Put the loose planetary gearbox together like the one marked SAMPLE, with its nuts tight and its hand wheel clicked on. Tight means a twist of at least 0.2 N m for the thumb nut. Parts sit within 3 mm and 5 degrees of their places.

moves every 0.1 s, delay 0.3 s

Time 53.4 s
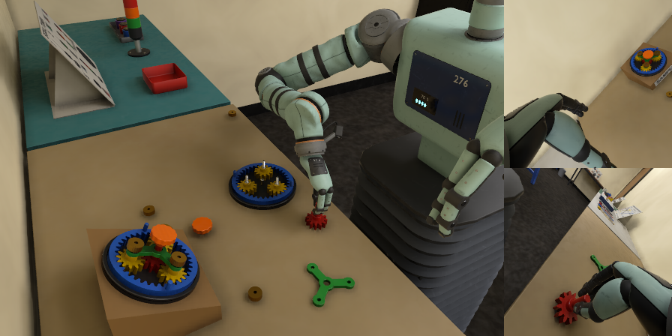C537 R536641408499600501519501402007t513528605i518548605m504545606e514613500 L554561320500600500590500545081t513510603i518411604m503410605e639552313

hold
hold
R501494501
R499487502
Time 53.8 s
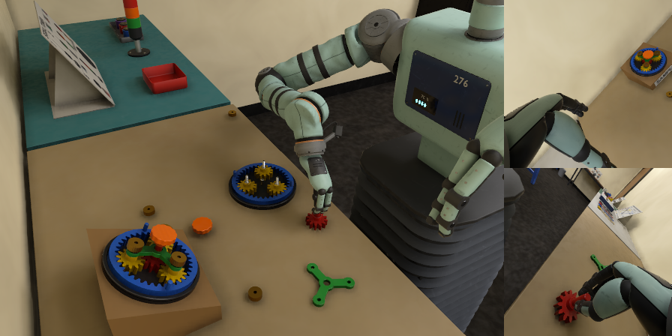C537 R536641408499600500519501402004t513530604i518549605m503544606e514613500 L554561320500600500590500545081t513510603i518411604m503410605e639552313

R495476507500499500500
R489467514500498500500
R477468526500496500500
R467476536500495499500t500511496i500492497m500496498e501479538
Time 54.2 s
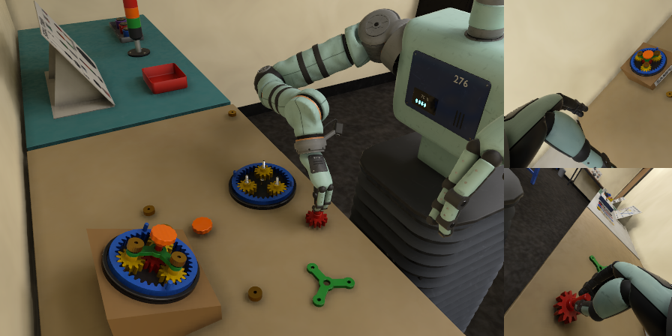C537 R536639408499600501519501402004t513530604i518549605m503544606e513611500 L554561320500600500590500545081t513510603i518411604m503410605e639552313

R461485541500495499500t500512496i500491497m500495498e507486541
R460492543501494500500t500513496e510488539
R463497541501494500500
R468500535500495500500
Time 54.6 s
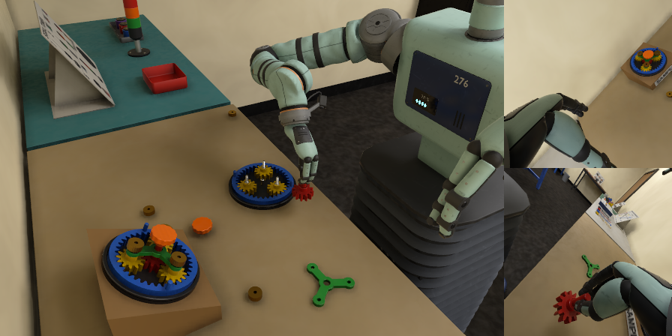C537 R524626420499600500525500403003t513530604i518549605m503543605e512599516 L554561320500600500590500544081t513510603i518411604m503410605e639552313

R478503525500497500500i498491496
R487506516501498500500
R494507508t500510497i499492497m501497498
R499506503t500508497i500493497
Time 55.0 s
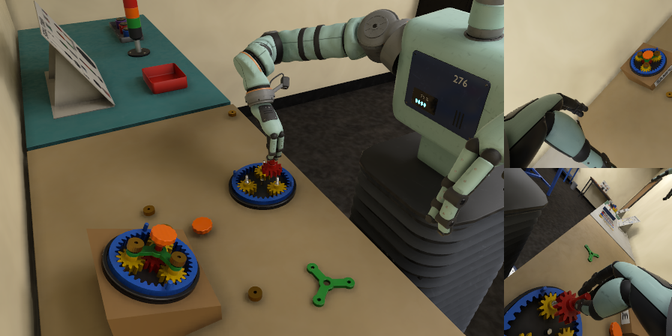C537 R510625435499600500532500405002t513531604i519549605m503543606e516596527 L554561320500600500590500544081t513510603i518411604m503410605e639552313

R501503501
hold
Ri499493498
R501499501
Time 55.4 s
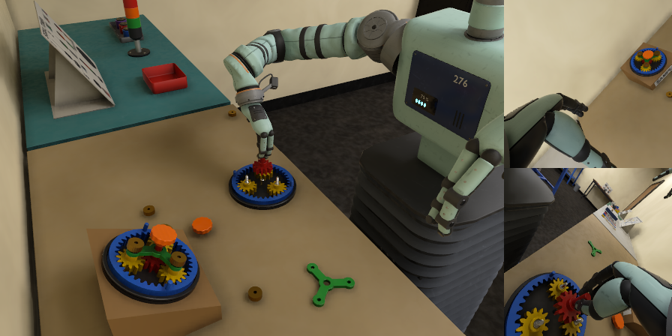C537 R507628440499600501534501406003t513531604i518549605m503543605e518597529 L554561320500600500590500545081t513510603i518411604m503410605e639552313

hold
R501500500498499501500
R501502500496498501500
R501503500
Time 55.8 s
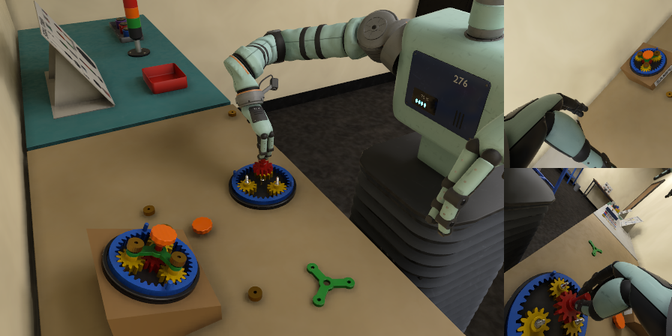C537 R507629440499600501533501406003t513531604i518549605m503543605e518597530 L554561320500600500590500544081t513510603i518411604m503410605e639552313

R500504501
R500504501
R500504501
R500504501
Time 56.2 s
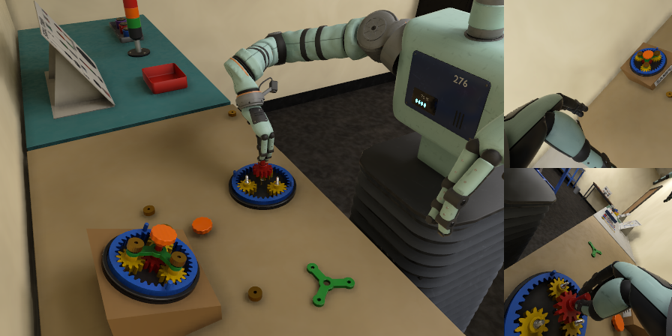C537 R507630439498600497535498406003t513531604i518549605m503543605e519599530 L554561320500600500590500545081t513510603i518411604m503410605e639552313

R501503501
R501503500
R501504500
R501504501
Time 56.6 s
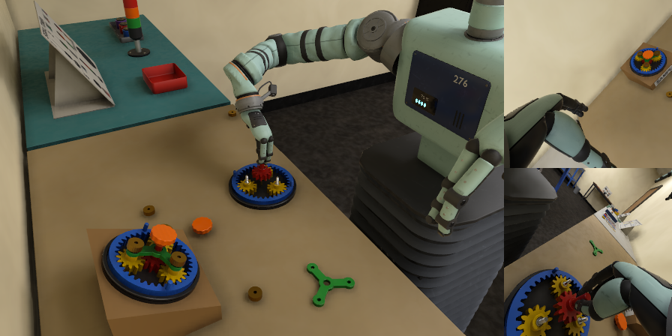C537 R506633439499600497535498406003t513531604i518549605m503543605e519600530 L554561320500600500590500545081t513510603i518411604m503410605e639552313

R501503501
R501503500
R501504500
R501504501500500501500
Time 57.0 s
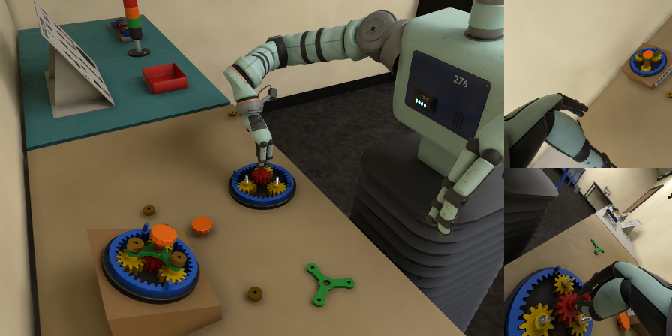C537 R506635439499600497535498406003t513531604i518549605m503543605e520602530 L554561320500600500590500545081t513510603i518411604m503410605e639552313

R501504501t499508497m500498499
R502504501
R501504501
R501504501
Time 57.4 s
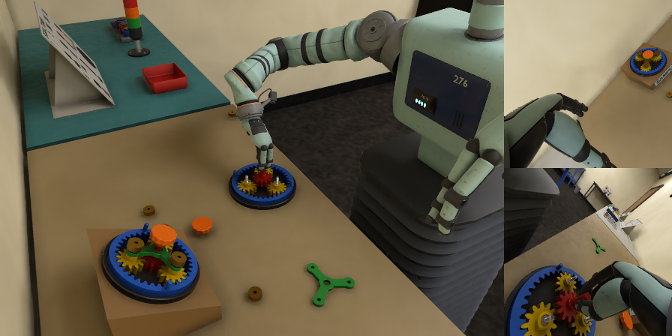C537 R506637439498600497535498406003t513531604i518549605m503543605e520603530 L554561320500600500590500545081t513510603i518411604m503410605e639552313

R501504501
hold
hold
Rt500506498i499494498
